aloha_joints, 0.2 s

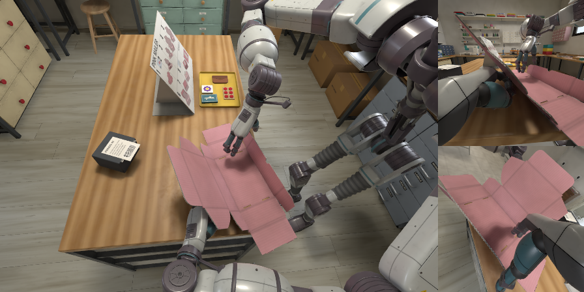R joints 89 61 -82 138 51 -72 51, 495 -141 889, -17 -8 -98, 87 46 -19, 119, tips 21 -14 152, 30 129 154, 6 130 154. L joints 78 32 -57 67 121 -92 -56, 678 105 849, -58 -25 -78, -1 96 -30, 0, tips 44 -96 117, 40 -136 150, 8 -50 80. Torso joints 457. Base. Camera 774 295 1574, -21 -52 -83, -96 29 6
[1.367, 0.555, -1.002, 1.164, 2.113, -1.605, -0.983, 0.00, 0.044, -0.096, 0.117, 0.040, -0.136, 0.150, 0.008, -0.050, 0.080, 1.560, 1.073, -1.435, 2.411, 0.882, -1.251, 0.898, 1.00, 0.021, -0.014, 0.152, 0.030, 0.129, 0.154, 0.006, 0.130, 0.154, 0.457, 0.000, 0.000, 0.000]

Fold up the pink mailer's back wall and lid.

[1.389, 0.519, -1.003, 1.082, 2.103, -1.633, -1.013, 0.00, 0.045, -0.096, 0.117, 0.041, -0.136, 0.149, 0.008, -0.050, 0.080, 1.537, 0.944, -1.432, 2.409, 0.819, -1.391, 1.086, 1.00, 0.021, -0.013, 0.152, 0.030, 0.130, 0.154, 0.006, 0.130, 0.154, 0.457, 0.000, 0.000, 0.000]
